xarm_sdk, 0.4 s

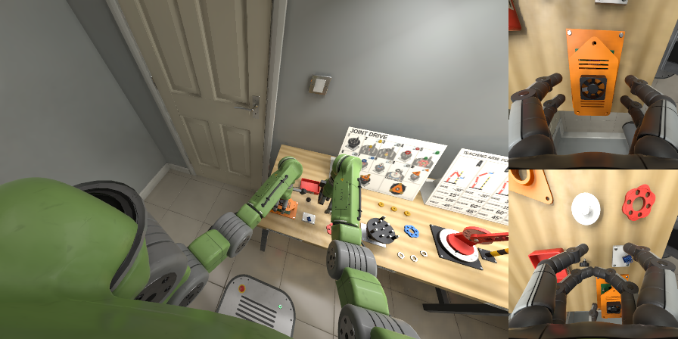R 574 -145 86, 0 1 -100, -100 0 0, 51, tips 19 -14 147, 18 52 147, -18 5 139, -18 -6 140. L 518 41 57, 0 0 -100, -100 -5 0, 92, tips 18 55 147, 18 -54 147, -18 -54 147, -18 54 147. Base. Camera 105 26 801, 58 22 -79, 35 -94 0
right.set_servo_cartesian([573.8, -145.2, 85.6, 179.9, 0.3, -89.8])
right.set_gripper_position(341)
right.move_thumb(18.6, -14.2, 146.8)
right.move_index(18.4, 52.4, 146.8)
right.move_middle(-18.4, 4.9, 139.3)
right.move_ring(-18.4, -5.6, 140.0)
left.set_servo_cartesian([518.1, 40.6, 57.2, 179.9, -0.1, -87.4])
left.set_gripper_position(623)
left.move_thumb(18.4, 54.5, 146.8)
left.move_index(18.4, -53.9, 147.0)
left.move_middle(-18.4, -53.9, 147.0)
left.move_ring(-18.4, 53.9, 147.0)
base.move(0.0, 0.0, 0.0)

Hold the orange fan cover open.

right.set_servo_cartesian([573.9, -145.1, 85.6, 179.9, 0.3, -89.8])
right.set_gripper_position(343)
right.move_index(18.4, 52.4, 146.7)
right.move_middle(-18.4, -9.8, 130.7)
right.move_ring(-18.4, 9.2, 131.3)
left.set_servo_cartesian([518.9, 40.0, 46.5, 180.0, -0.1, -87.3])
left.set_gripper_position(627)
left.move_thumb(18.4, 54.6, 146.8)
left.move_index(18.4, -54.5, 146.9)
left.move_middle(-18.4, -54.5, 146.9)
left.move_ring(-18.4, 54.5, 146.9)
base.move(0.2, -0.1, 0.0)
